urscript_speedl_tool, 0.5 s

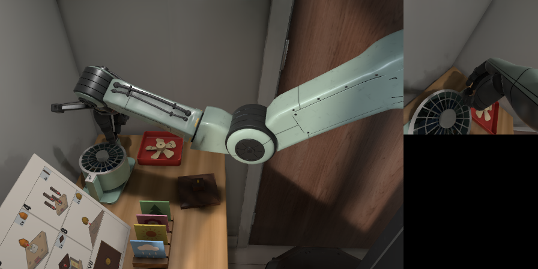R -261 561 659, -2 100 -1, -11 0 99, 27, tips 19 33 149, 30 79 150, 8 79 150, -13 48 80. Base. Camera 1426, 0 65 76, 100 0 0

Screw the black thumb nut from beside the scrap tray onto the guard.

speedl(in_tool([0.000, -0.001, 0.000, -0.01, 0.01, -0.95]), a=5)
rq_move(194)
set_thumb([0.000, 0.000, 0.000])
set_index([0.000, 0.000, 0.000])
set_middle([0.000, 0.000, 0.000])
set_ring([0.000, 0.000, 0.000])
set_base([0.000, 0.000, 0.000])
